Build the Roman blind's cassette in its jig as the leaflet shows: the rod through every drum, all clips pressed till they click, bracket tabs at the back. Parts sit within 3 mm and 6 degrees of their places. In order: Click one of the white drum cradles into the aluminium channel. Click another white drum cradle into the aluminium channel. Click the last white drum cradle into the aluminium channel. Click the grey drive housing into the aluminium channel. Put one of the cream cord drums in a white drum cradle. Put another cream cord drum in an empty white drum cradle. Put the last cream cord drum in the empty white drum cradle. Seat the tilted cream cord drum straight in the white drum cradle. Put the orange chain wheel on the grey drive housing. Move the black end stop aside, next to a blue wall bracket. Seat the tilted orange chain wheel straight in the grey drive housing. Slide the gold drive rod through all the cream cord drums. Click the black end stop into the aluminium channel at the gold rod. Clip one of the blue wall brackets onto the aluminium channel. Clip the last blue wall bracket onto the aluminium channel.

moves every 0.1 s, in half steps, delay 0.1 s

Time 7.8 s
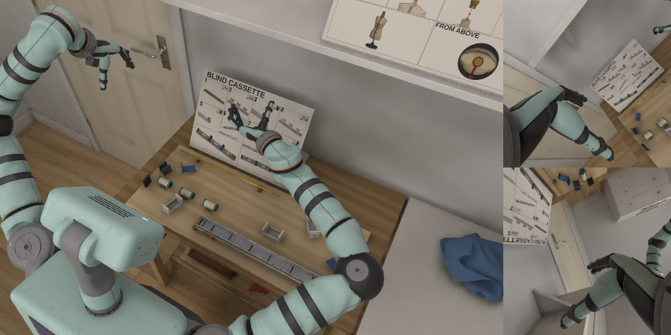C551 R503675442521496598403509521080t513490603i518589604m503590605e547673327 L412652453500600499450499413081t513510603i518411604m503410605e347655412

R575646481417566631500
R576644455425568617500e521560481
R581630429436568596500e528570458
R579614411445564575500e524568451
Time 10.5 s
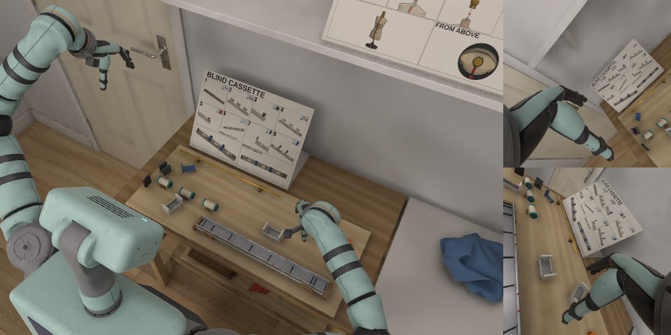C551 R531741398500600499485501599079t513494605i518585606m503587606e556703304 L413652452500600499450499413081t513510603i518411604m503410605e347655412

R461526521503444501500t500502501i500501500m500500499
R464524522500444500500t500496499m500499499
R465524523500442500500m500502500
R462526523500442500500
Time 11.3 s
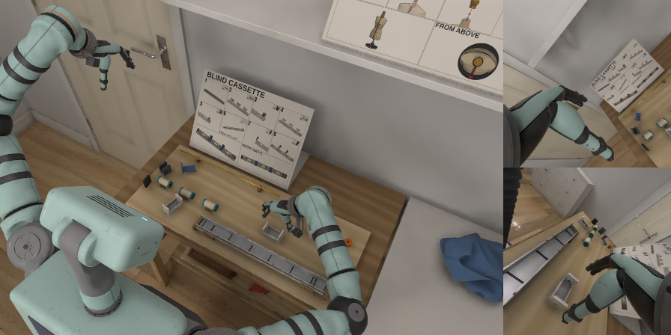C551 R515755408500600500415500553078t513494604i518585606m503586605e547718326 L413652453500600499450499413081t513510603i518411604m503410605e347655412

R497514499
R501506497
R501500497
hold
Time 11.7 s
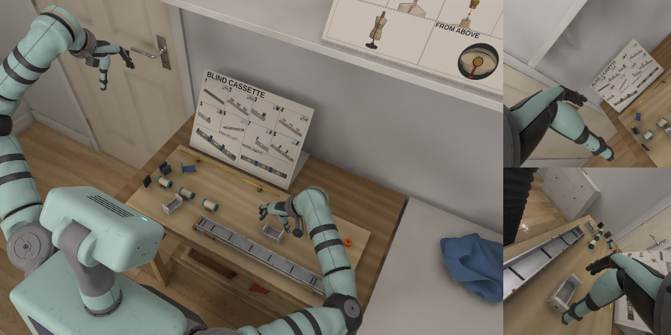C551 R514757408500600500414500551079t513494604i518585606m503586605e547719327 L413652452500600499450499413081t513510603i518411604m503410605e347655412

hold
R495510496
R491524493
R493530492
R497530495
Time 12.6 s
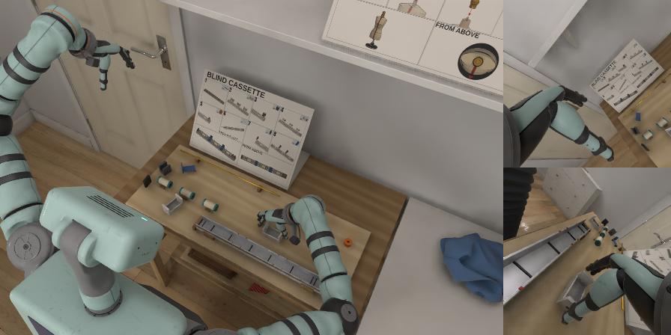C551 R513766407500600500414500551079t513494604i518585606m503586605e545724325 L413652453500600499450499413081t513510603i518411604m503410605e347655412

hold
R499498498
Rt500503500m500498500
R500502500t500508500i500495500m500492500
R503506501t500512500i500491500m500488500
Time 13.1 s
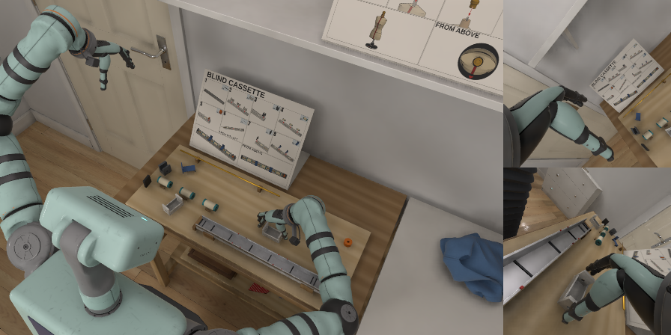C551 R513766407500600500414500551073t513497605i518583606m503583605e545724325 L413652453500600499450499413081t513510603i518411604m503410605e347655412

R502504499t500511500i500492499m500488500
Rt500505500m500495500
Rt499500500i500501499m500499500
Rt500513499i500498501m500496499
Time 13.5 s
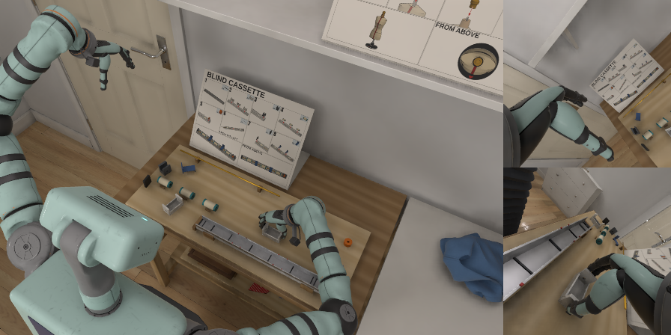C551 R513767407500600500414500551059t513503605i518576605m503575605e545725325 L413652453500600499450499413081t513510603i518411604m503410605e347655412

R501488497t501527497i500489501m500491499
R502478499t503536493i499481500m500487498
R501464497502500499500t502533493i499480499m500486498
R498454492t502533492i499478498m500483497
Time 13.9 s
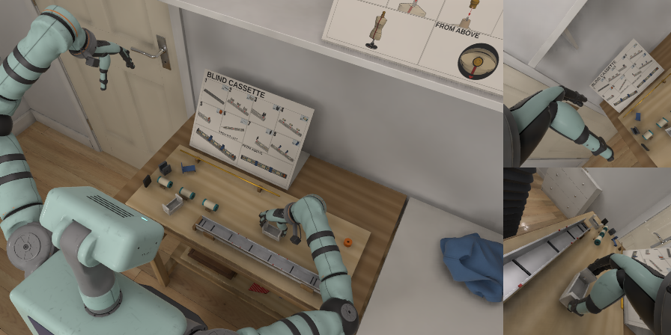C551 R514763407500600501414500551055t513508605i517576606m503576605e546723325 L413652453500600499450499413081t513510603i518411604m503410605e347655412

R487452478503500498500
R474454464507498496500
R463462443510498494500i500480499m501484498
R458470425514498492500t501531494i500482499m501486498
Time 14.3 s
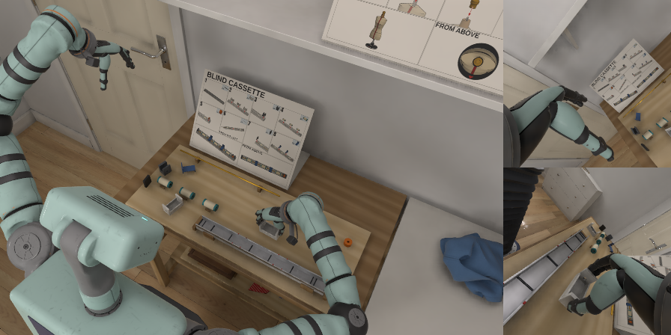C551 R509754400504600506414500551055t513507605i517575606m503575605e550718318 L413652453500600499450499413081t513510603i518411604m503410605e347655412

R461482430514498492500t501528495i500484500
R468492447509498495500t500526496i500486500m501487499
R482504469503498498500t500524497i500487500m501488499
R494510490t500523497
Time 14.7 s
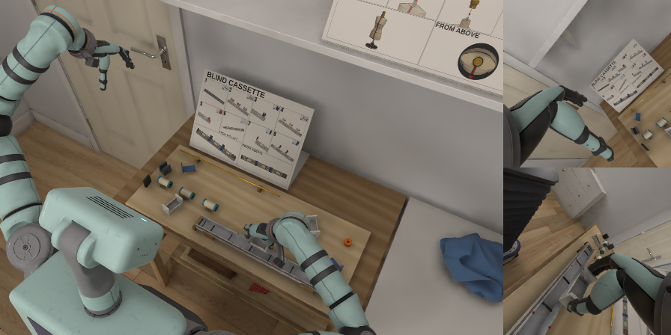C551 R502752388509599514413501550055t513507605i517575606m503575605e553717309 L412652452500600499450499413081t513510603i518411604m503410605e347655412

R499506498i500488500
Rt501528495i500485499m500487498
R499498498t502533493i500482499m500485498
Rt502534492i500480498
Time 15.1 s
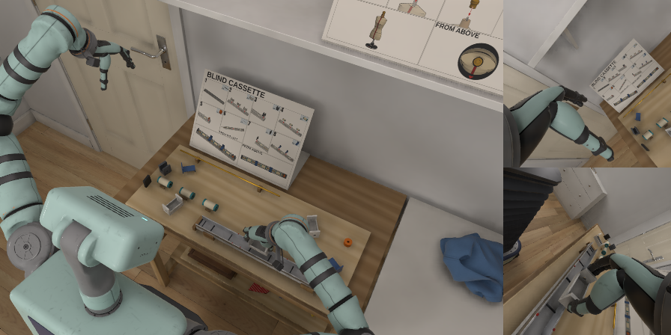C551 R502753388508599514413501549055t513507605i518575606m503575605e553718309 L413652453500600499450499413081t513510603i518411604m503410605e347655412

R498500497t502535492
R496508493501498502500t502534492
R495516491502496503500t502533493i499482499
R496516493499496503500t501530494i499484499m500486498
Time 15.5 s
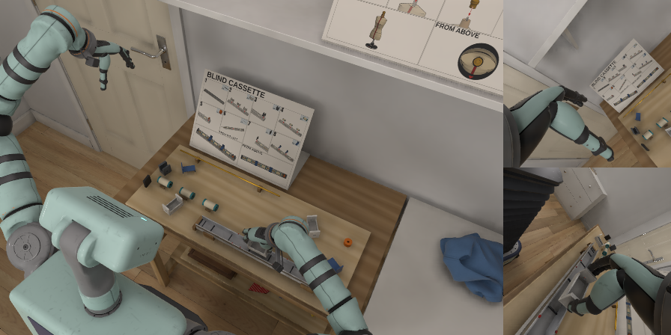C551 R502756387507599514412499548055t513507605i518575606m503575605e552720307 L413652453500600499450499413081t513510603i518411604m503410605e347655412

R497512495t501527495i499485499m500487498
R496506493t501525496i500487500m500488498
R495502491t501523497i500488500
R496502493498500501500t501522497i500489500m501489498
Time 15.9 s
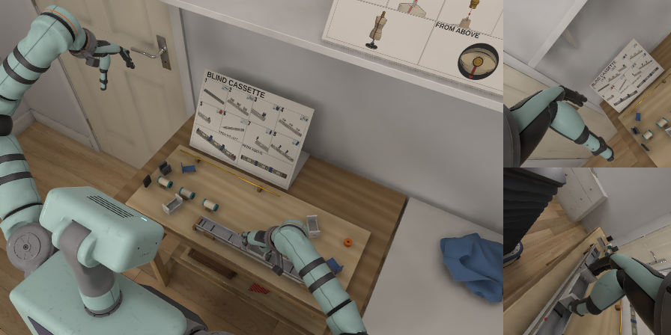C551 R501758386506599514412499547055t512507605i517575606m503575605e552721307 L413652453500600499450499413081t513510603i518411604m503410605e347655412

R499504498493500504500m501489499
R504510502488500507500t502523497i500488500
R505514504486500508500t503527496i500486500m501487499
R504520502486500508500t504529495i500484499m501486498
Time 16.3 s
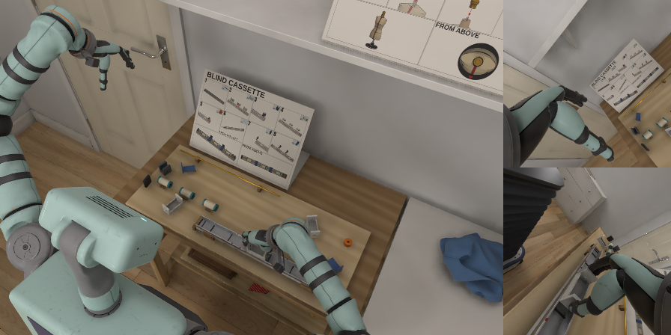C551 R501758387502600507412498548055t511507604i517575606m503575605e552721309 L412652453500600499450499413081t513510603i518411604m503410605e347655412

R503524501488500507500t505530495i500483500
Rt505530494
R497508495497500502500t505526496i500486500m500489499
Rt505522497i500489500m500491499
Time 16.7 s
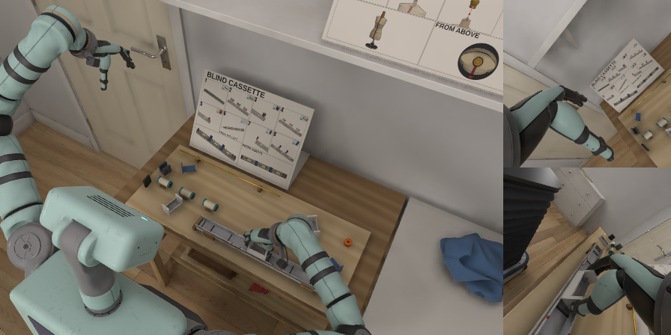C551 R502761388498600502412498548052t509509604i517574606m503574605e551722311 L413652453500600499450499413081t513510603i518411604m503410605e347655412

Rt505520497i500490500
R497506495499498498500t505519498i501491500m501491499
R499504494t505522497i501489500
R499500494t505526496i501487500m501489499
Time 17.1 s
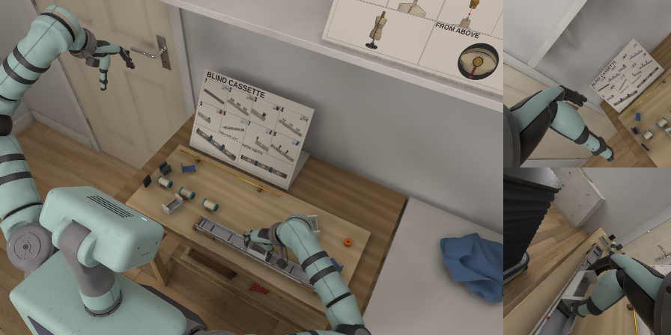C551 R502761388499600501412498547055t510507604i517575606m503575605e551721311 L413652453500600499450499413081t513510603i518411604m503410605e347655412

R499496494t505530495i500484500m501487499
R500492496t505532493i500482499m501486498
R500490496t505533493i500481499m501485498
R501490497i500480499
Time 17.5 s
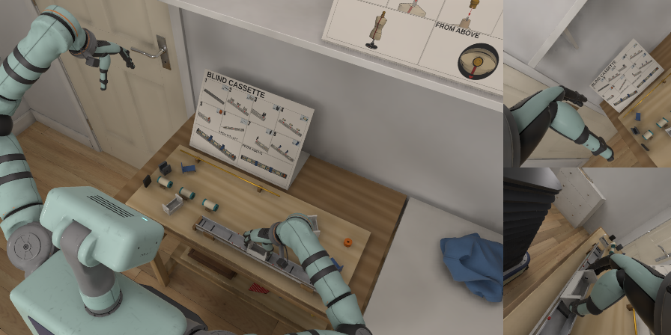C551 R502760387499600501412499547055t512507604i518575606m503575605e551721311 L413652452500600499450499413081t513510603i518411604m503410605e347655412

Rt502533493
Rt502532493i499481499m500486498
Rt502530494i499483499m500487498
R499496498t502528494i499484499
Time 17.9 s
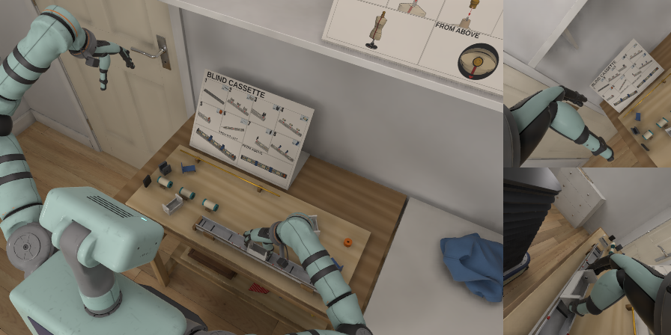C551 R502759387499600501412499547055t512507605i518575606m503575605e551720311 L413652453500600499450499413081t513510603i518411604m503410605e347655412

Rt501527496i500485500m500488499
R497490499t501526496i500486500
R497482499t501525496i500487500
R497474499m501489499
R499466498
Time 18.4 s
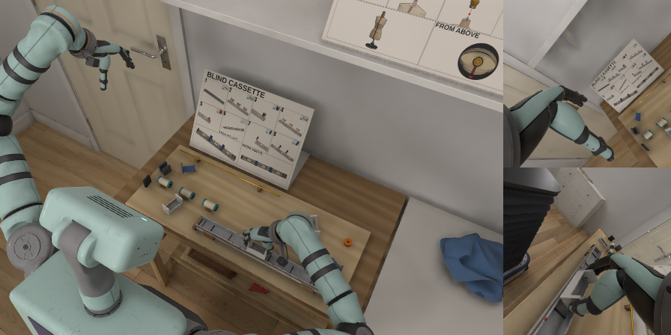C551 R502757388499600501412499547055t512507604i518575606m503575605e552719312 L413652452500600499450499413081t513510603i518411604m503410605e347655412

R499470498
R500480496t500526496i500485500m500488499
R500488496
Rt501527495m500487498
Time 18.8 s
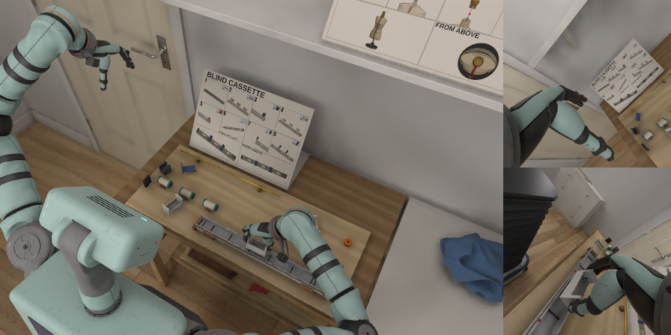C551 R502752387499600501412499547055t511507604i518575606m504576606e552716312 L413652453500600499450499413081t513510603i518411604m503410605e347655412

hold
Rt503529495i499484499m500486498
R501498502502500499500t503530494i499483499
R509502515510500497500
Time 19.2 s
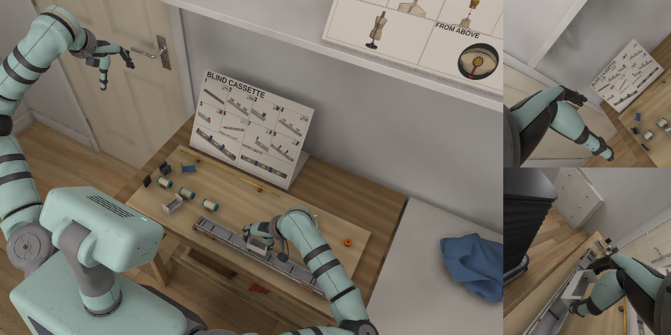C551 R502751387499600501412499547055t510507604i518575606m504576606e552716312 L413652453500600499450499413081t513510603i518411604m503410605e347655412

R520508534520500495500t503529495
R536514560533500489500
R546520577542498484500t503528495i499485499m500487498
R539522565538498486500
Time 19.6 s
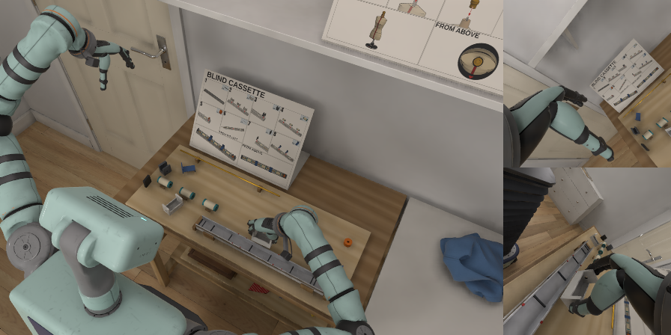C551 R508754399504598519411495546055t510507604i518575606m504575605e550722314 L413652452500600499450499413081t513510603i518411604m503410605e347655412

R526522540527500491500t502527496i499486500e483544503
R513516518t502526496i500487500m500488499
R502512503505500497500t502525496
Rm500489499
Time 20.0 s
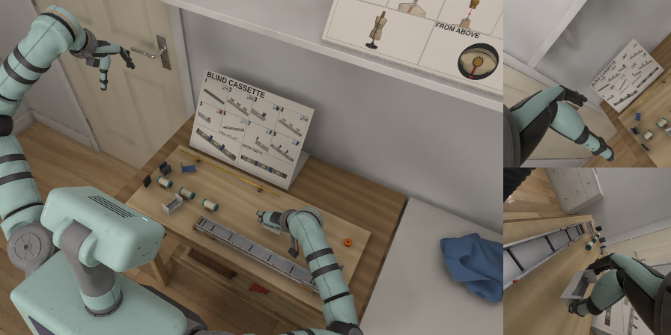C551 R513759408509594534411492544055t511507604i518575606m504575605e548728314 L413652453500600499450499413081t513510603i518411604m503410605e347655412

Rt502526496i499486500m500488498
Rt502527495m500487498
hold
R501500497t502528495i500485499
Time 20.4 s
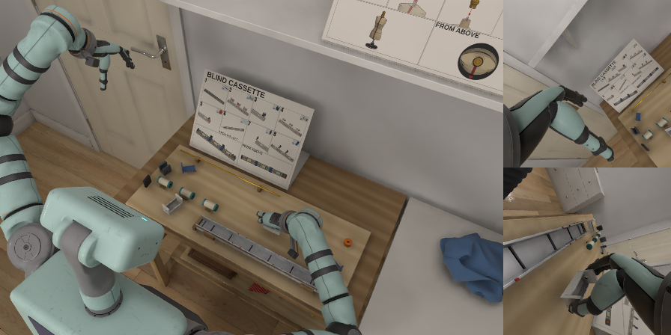C551 R513760407510593535411492544055t511507604i517575606m503575605e547729314 L413652452500600499450499413081t513510603i518411604m503410605e347655412

R501518497
R500534496503500501500
R500538496
R499532498t502526496i499486500m500488498
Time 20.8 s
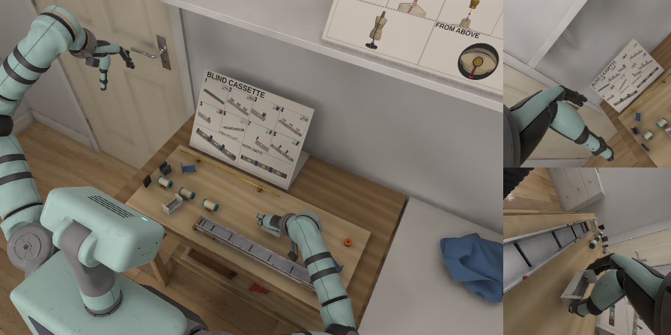C551 R513765407509593536411492544055t511507604i518575606m503575605e546733313 L413652453500600499450499413081t513510603i518411604m503410605e347655412

R499522498
R499512498t501524496i500487500
R501510497
R501512497
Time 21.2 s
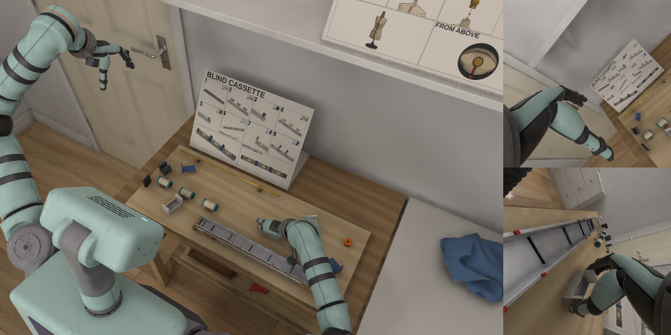C551 R513769407509593536411492544055t510507604i517576606m503576605e545734312 L412652452500600499450499413081t513510603i518411604m503410605e347655412

Rt504525496i499485500
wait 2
Rt503512499i500493500m500493499
Rt500499500i501500500m500499500
R502504496i500501500m500501500
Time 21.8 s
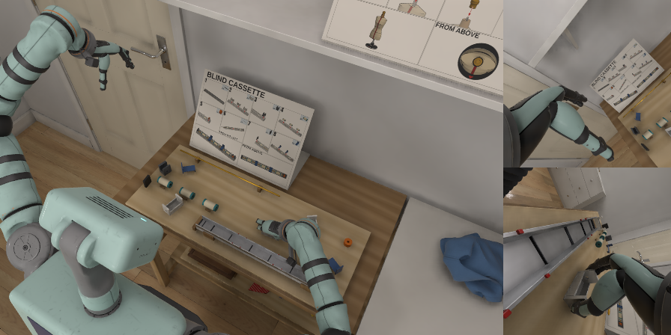C551 R513770407509593536411492544055t508508604i517576605m503577605e545735312 L412652452500600499450499413081t513510603i518411604m503410605e347655412

Rt500498500i500501500m500501500
Rt501498500i500502500m500502500
Rt501497500i500502500m500503500
Rt502488500i500509499m500509500
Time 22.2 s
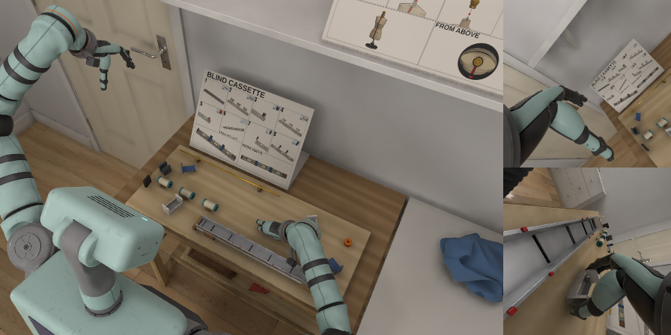C551 R513771407509593536411492544059t507506604i517578605m503578605e545735312 L413652453500600499450499413081t513510603i518411604m503410605e347655412

Rt503487500i500509499m501510500
Rt504490500m501506500
Rt503497500i500502500m501500500
Ri500499501m500497500
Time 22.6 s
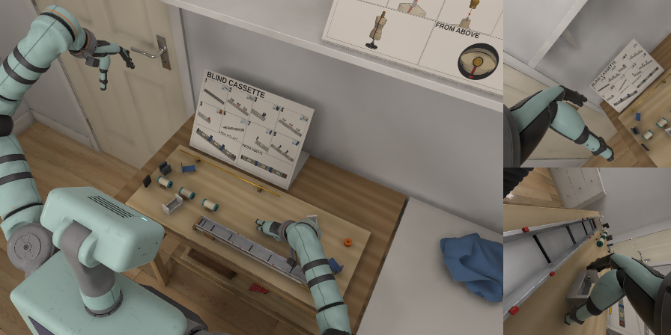C551 R513771407509593536411492544080t511493604i518588604m504588605e545735312 L413652453500600499450499413081t513510603i518411604m503410605e347655412

Ri500497501m500498500
Rt501500501
hold
R499496498
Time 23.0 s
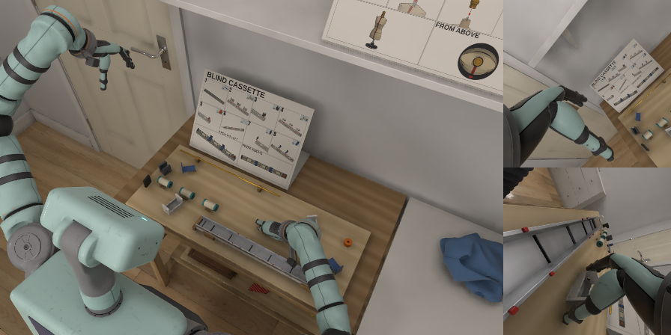C551 R513771407509593536411492544078t512493604i517584606m504585605e545735312 L413652452500600499450499413081t513510603i518411604m503410605e347655412

R499494498
R498484497
R498468497
R498458497
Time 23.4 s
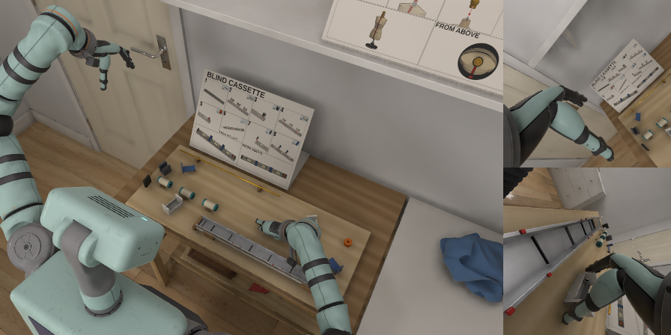C551 R513769407509593536411492544077t513493604i517582606m504585605e545734312 L413652453500600499450499413081t513510603i518411604m503410605e347655412

R499456498
R499456498496500500500
R497454499492500502500
R498460501481502507500
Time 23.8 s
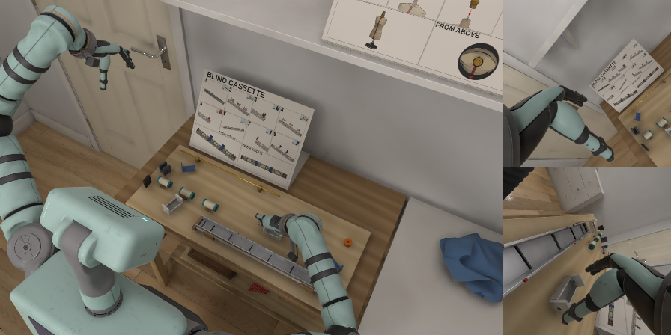C551 R513759407509594534411493545077t513493604i517582606m504585605e548727314 L413652452500600499450499413081t513510603i518411604m503410605e347655412

R500474504462502511500
R500488504456502512500
R500498504462502511500
R501504502476502507500
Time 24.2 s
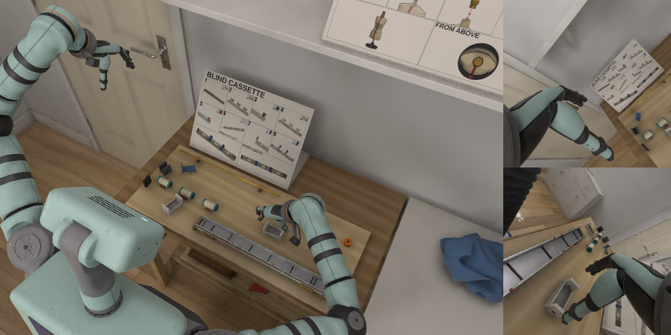C551 R512755407503599512412497547077t513493604i517582606m504585605e548720323 L413652453500600499450499413081t513510603i518411604m503410605e347655412

R499508498
R498508497498500501500
R500504496500500500500
hold
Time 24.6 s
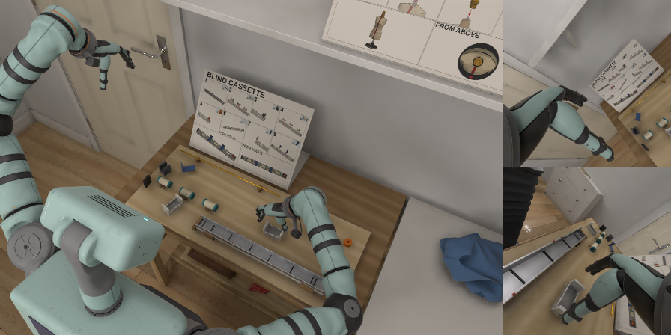C551 R512757407500600500412500548077t513493604i517582606m504585605e547719326 L413652452500600499450499413081t513510603i518411604m503410605e347655412

hold
hold
R504508502500496500500
R507522508500494500500
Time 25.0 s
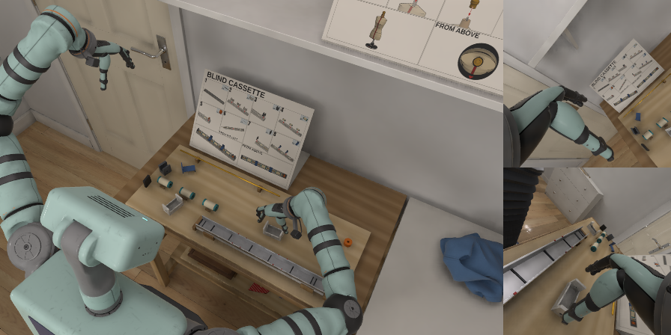C551 R513759407500600501411500546077t513493604i517582606m504585605e546720327 L412652453500600499450499413081t513510603i518411604m503410605e347655412

R507528508499496498500
R505528504499496498500
R503522501
R499514498
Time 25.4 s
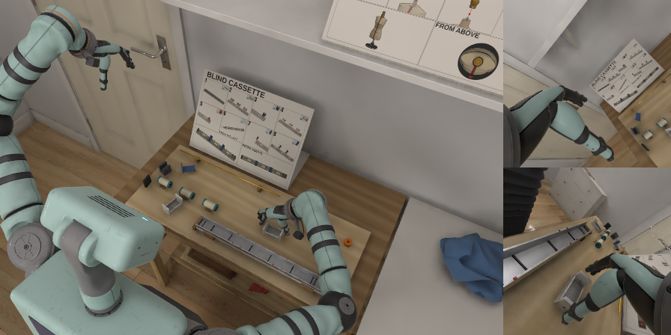C551 R514765409500600500410500544077t513493604i517582606m504585605e544723329 L413652453500600499450499413081t513510603i518411604m503410605e347655412

hold
R499500498
hold
hold
R500500496t500503500m500497500
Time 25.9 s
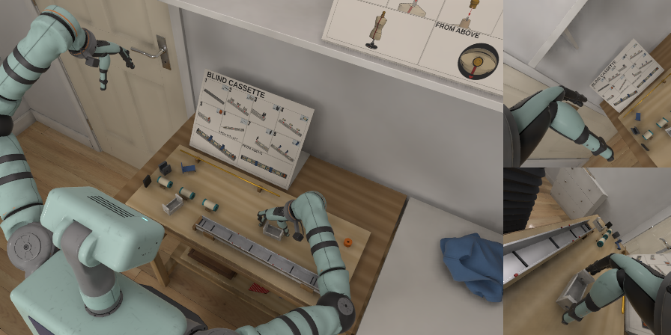C551 R514766409501600500410501544077t513493604i517582606m504585605e544724329 L412652453500600499450499413081t513510603i518411604m503410605e347655412

Rt500509500i500497499m500491500
R499500498t500512500i500494499m500488500
R499498498t500511500i500493499m500488500
Rt500504500i500492499m500495500
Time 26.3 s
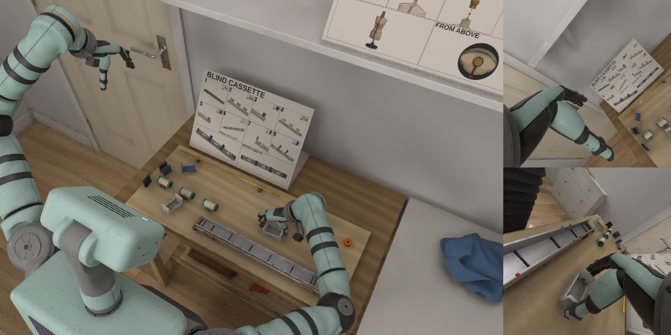C551 R514767409501600500410500544061t513503605i517577606m504576605e544724329 L413652452500600499450499413081t513510603i518411604m503410605e347655412

R501494497t500505500i500499500m500498500
R501486497t500519499i500492501m500495500
R499476498t502533495i500485500m500490499
R498462497t502535493i500480499m500488498
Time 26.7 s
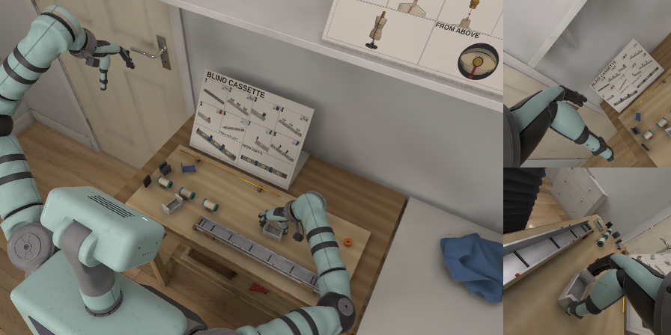C551 R514766409501600500410501544057t513505605i517575606m504575605e544723329 L413652453500600499450499413081t513510603i518411604m503410605e347655412

R498452492502500499500t502534492i500478497m500485497
R488452479505502497500
R475460462508504498500
R464466435511506496500i499479498
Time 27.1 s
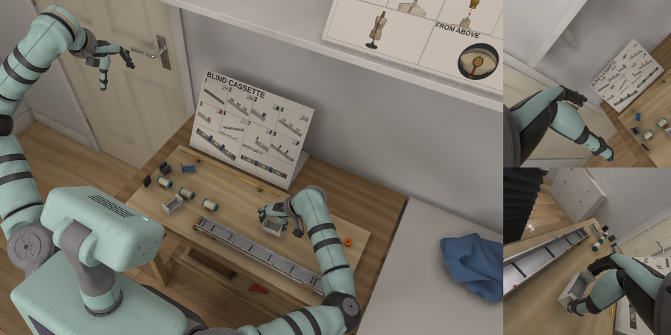C551 R512756406502600503411501545055t513507605i518574605m503574605e548719324 L413652453500600499450499413081t513510603i518411604m503410605e347655412

R455470420514506492500t502531494i499482499m500487498
R456480426512506493500t501527496i500485500m500489499
R465492442510504497500t501523497i500487500m500491499
R480504466506502499500t500520498i500488500
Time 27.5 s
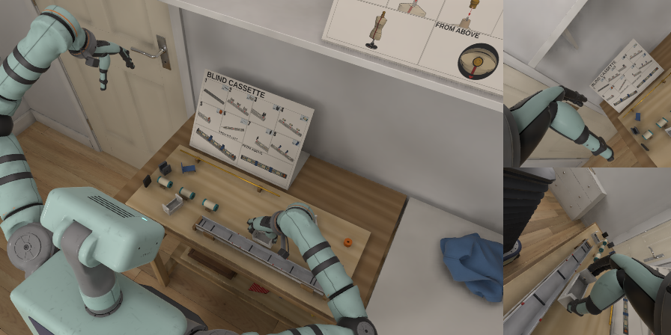C551 R504751392508599511413501549055t513506605i517575606m503575605e552717313 L412652452500600499450499413081t513510603i518411604m503410605e347655412

R493510488t500519498i500489500
R499506498t500521498i500487500
Rt501528495i500483499m501488498
Rt502534493i500480498m501486498
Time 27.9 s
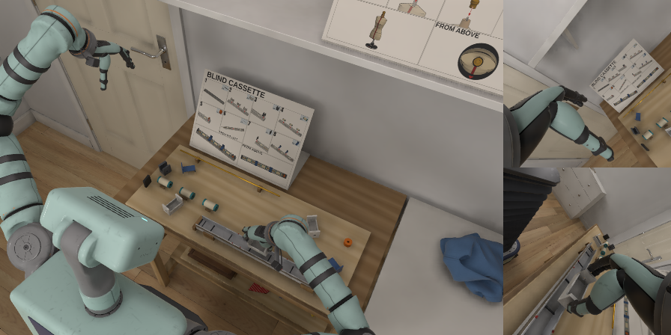C551 R502753388508599514413500550056t513506605i517575606m503575605e553718309 L413652453500600499450499413081t513510603i518411604m503410605e347655412

Rt502535493i499479498
R498500497t502536492i499478498m500485498
R500512496500496500500
R500522496500494500500
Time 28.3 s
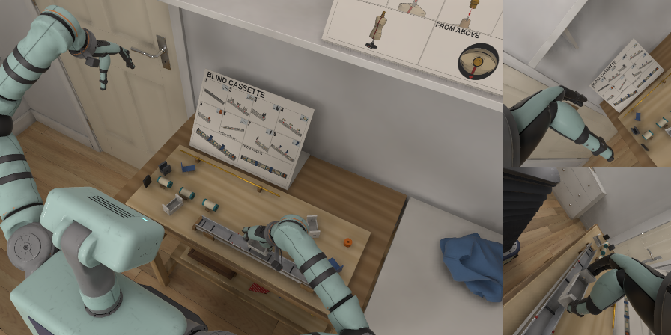C551 R502753388508599514413500550055t513506605i517574606m504574605e553718308 L413652452500600499450499413081t513510603i518411604m503410605e347655412

R500520496
R498514497t502532493i500481498m500486498
R496506493t502530494i500482498m500487498
R495500491t502528495i500484499m500488498
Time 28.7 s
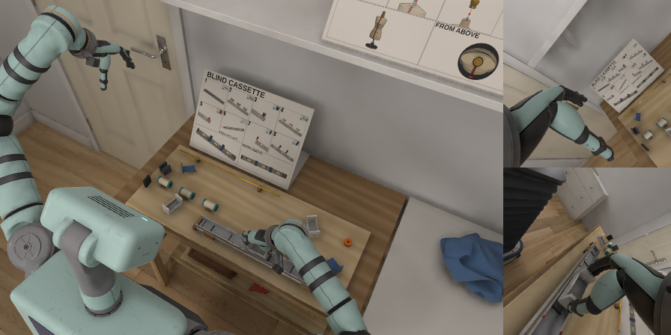C551 R502758388508599514412500548055t513506605i517574606m504574605e552720308 L413652453500600499450499413081t513510603i518411604m503410605e347655412

R497498495497500502500t502526496i500485499
R500502500493500504500t501524497i500486500m500489499
R500506504490500506500t501523497i500487499m501490499
R501508506486500508500t501522497i500488499
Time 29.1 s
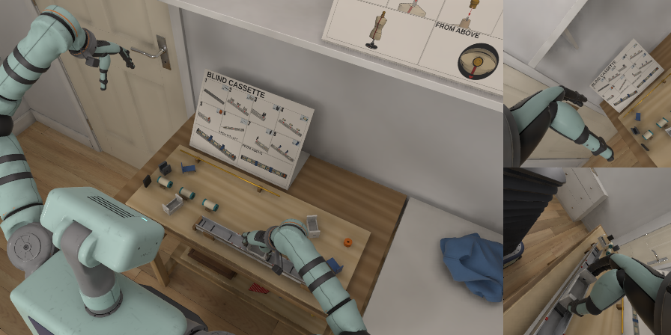C551 R501758387506599512412500548055t513506605i517574606m503574605e552721308 L413652452500600499450499413081t513510603i518411604m503410605e347655412

R502512503486500508500t501523497i500487499
R503514501490500506500t501528495i500484499m500488498
R502506499495498503500t502529495i500483499
R499500498
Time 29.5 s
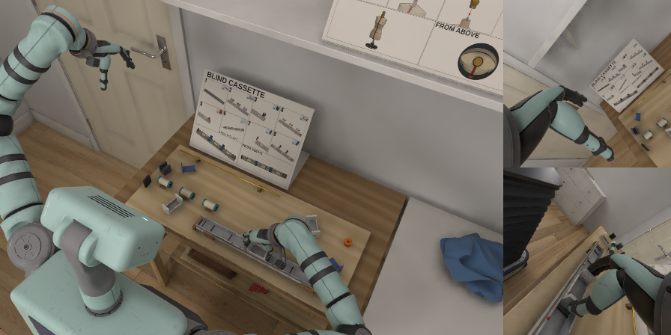C551 R502762388500600502412499548055t513506604i517574605m503574605e551722311 L413652453500600499450499413081t513510603i518411604m503410605e347655412

hold
hold
R501500497
R501504497
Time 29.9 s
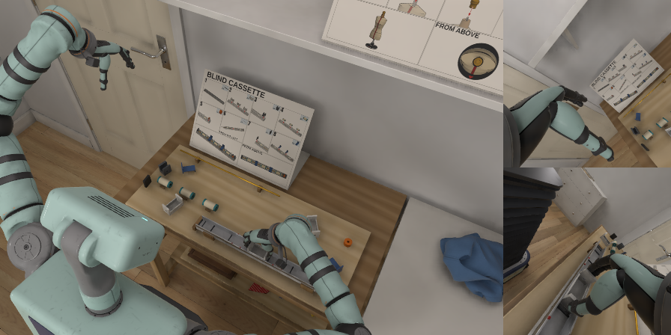C551 R502762388500600501412499547055t513506604i517574605m503574605e551722312 L413652453500600499450499413081t513510603i518411604m503410605e347655412

R501506497t501527496i500485500
R501508497t501526497m501489499
R499508498t501527496i500484499
R499510498t501530495i500483499m501488499
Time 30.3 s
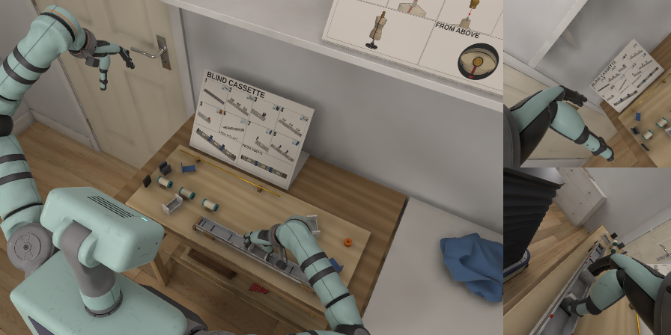C551 R502764388500600502412499547055t513505605i517574606m504574605e551723311 L412652452500600499450499413081t513510603i518411604m503410605e347655412

Rt501533493i500481498m500487498
R500510496497500499500
hold
R499508498t502532494i500482498
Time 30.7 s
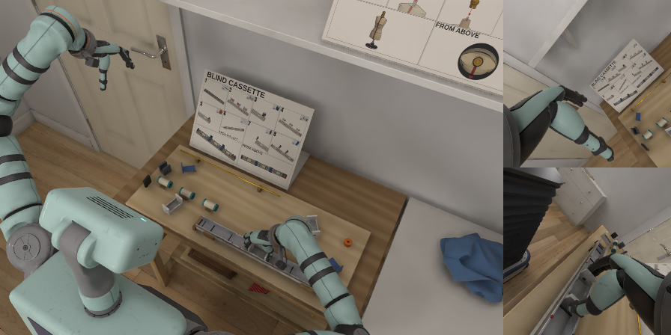C551 R502764388500600501412500548055t512506604i517573605m503573605e551723312 L412652452500600499450499413081t513510603i518411604m503410605e347655412

R501508497500500500500t501524497i500487499m501491499
R500504496t500509500i500496500m500497500
R500502496t500499500i500501500m500501500
R501500497i500501500m500501500
